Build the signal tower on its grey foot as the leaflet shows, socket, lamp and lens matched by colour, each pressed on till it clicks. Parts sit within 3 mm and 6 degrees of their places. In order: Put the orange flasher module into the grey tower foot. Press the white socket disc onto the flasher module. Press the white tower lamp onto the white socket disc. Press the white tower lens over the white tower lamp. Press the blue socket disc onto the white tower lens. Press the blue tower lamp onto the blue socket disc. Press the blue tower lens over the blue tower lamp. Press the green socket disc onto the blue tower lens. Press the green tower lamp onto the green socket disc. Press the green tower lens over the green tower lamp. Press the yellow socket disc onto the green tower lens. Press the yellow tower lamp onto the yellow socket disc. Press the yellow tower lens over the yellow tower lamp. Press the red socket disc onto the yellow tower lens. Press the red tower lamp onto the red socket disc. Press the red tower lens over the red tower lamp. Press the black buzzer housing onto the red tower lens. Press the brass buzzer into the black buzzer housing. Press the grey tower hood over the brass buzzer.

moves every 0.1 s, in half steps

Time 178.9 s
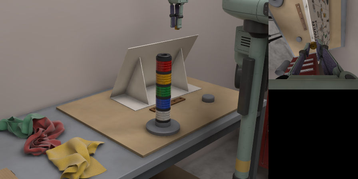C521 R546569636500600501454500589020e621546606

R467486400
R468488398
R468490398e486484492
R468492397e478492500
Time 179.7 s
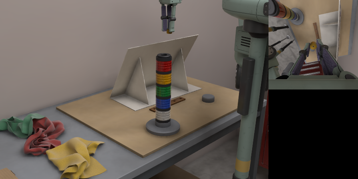C521 R532564588500600500454500589020e612540604

R475500397e444500510
R474502394e436502509
R477504396e431502505
R479508397e426502500
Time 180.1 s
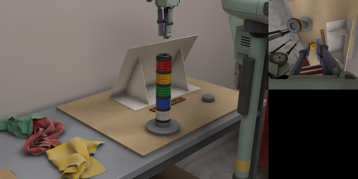C521 R528564568500600500454500589020e599540605

R481516402e430502497
R483528415e439502495
R489534437e450512501
R494532467e458528513
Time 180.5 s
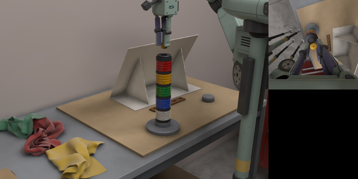C521 R524569547500600500454500589020e586541604

R497524490e470530516
R498512499e485518509
R500502500
hold
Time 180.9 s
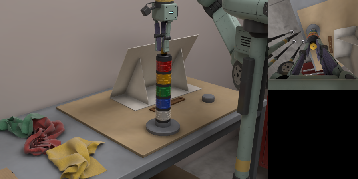C521 R524572545500600499454501589020e582545606

hold
R500508500
R500514500
R500518500
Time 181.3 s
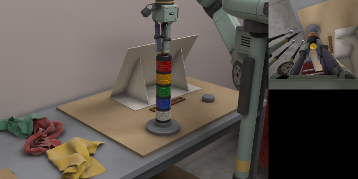C521 R524573545500600500454500589020e582545607

R500518500
R500512500
R500514500
R499516502
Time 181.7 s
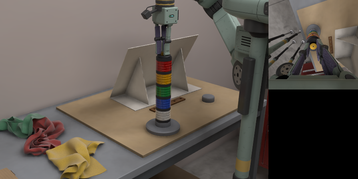C521 R524575545500600500454500589020e582546607

hold
R499506502
R498498499
R498496499
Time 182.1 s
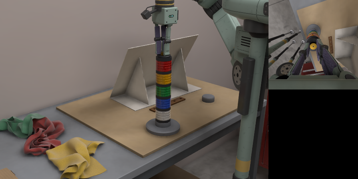C521 R524575545500600499454501589020e582546607

R500496500502500501500
hold
hold
R500500500500500500540
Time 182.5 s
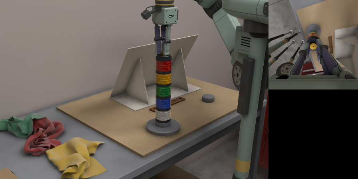C521 R524575545500600500454500589020e582546607

R500500500500500500540
R500500500502500501540
R500496500502500501540
R505488504500500500538
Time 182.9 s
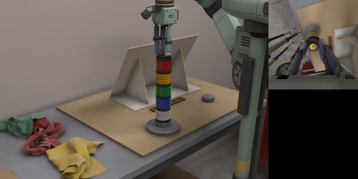C521 R524575545500600500454500589040e582545607

R513486512
R530504532
R551528551
R563546564
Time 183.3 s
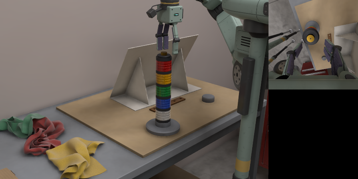C521 R529575550500600500454500589070e589550611

R565556567e592558533
R564558567e609544518
R565560569e627530500
R561562568e632522484
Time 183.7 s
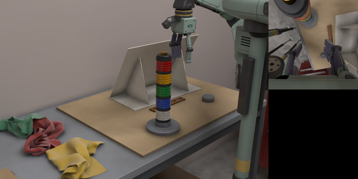C521 R544589567499600500454500589070e613561616

R561564568e627524474
R560564565e622518459
R560564565e615518451
R560566570e603520447
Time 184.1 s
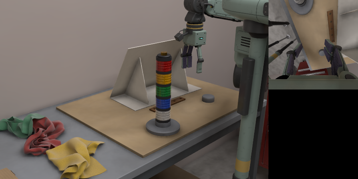C521 R557603582500600500454500589070e641566608

R555566567e585530455
R553568567e575526453
R555572567e566536455
R551570566e555550466
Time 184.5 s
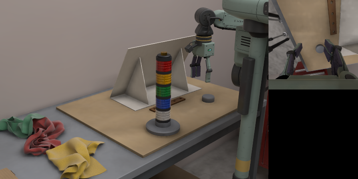C521 R568617595500600499454501589070e659573598

R547570564
R544570563
R536564555
R525548540
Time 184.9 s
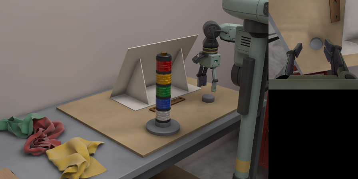C521 R579634610499600499454501589070e667585593

R514532525
R506514513
R500504504
hold
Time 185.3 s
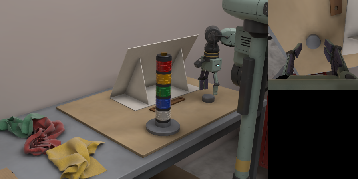C521 R581638614500600500454500589070e668588592

hold
R497522501500500500494
R497542501
R497538501
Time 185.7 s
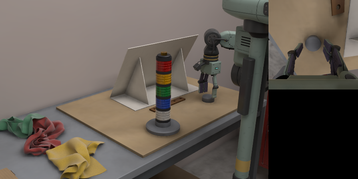C521 R580643614500600500454500589064e668590592

R500522500
R500510500
hold
R500500500
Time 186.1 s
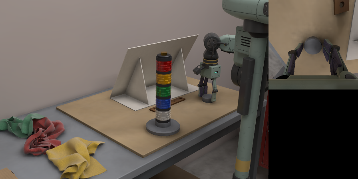C521 R580646614500600500454500589064e668591592

hold
R500500500501500498481
hold
R500500500500500500500
hold
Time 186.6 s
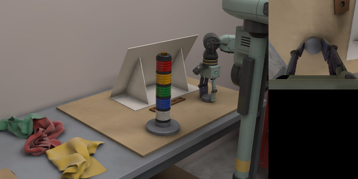C521 R580646614500600500454500589055e668591592

hold
hold
R500496500
R498478499
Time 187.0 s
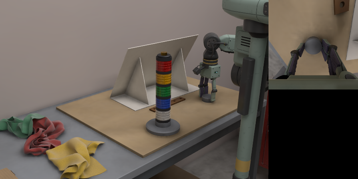C521 R580646614500600500454500589054e668591592

R494456498
R481430488
R468412478
R459408468
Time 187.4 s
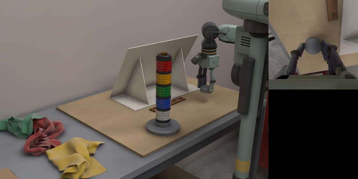C521 R576631611500600501454499589054e664583595

R453412462
R446414457
R444416452
R444420447
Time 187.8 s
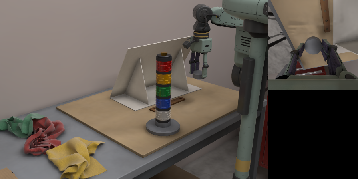C521 R567614603500600501454499589054e654569600

R443424444
R442424440
R443426438
R443428434e426450513
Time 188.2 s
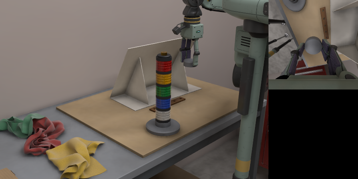C521 R553595589501600501454500589054e640554603

R445434434e421464520
R443436432e412470520
R443436427e403470517
R446440424e398476513
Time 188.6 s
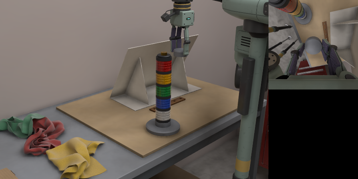C521 R541580573500600500454500589054e620546606

R445444422e393480508
R445450417e379486505
R445458417e384486494
R451476420e394492490
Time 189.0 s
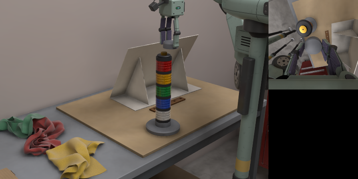C521 R529569556501600500454500589054e596542606

R459498430e405508494
R474518457e431524506
R489528485e468526511
R499520497e492516510
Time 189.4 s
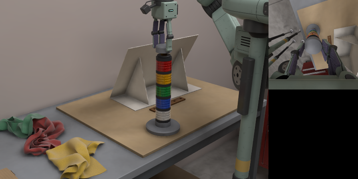C521 R524571545501600500454500589054e581545606

hold
hold
hold
R500508500
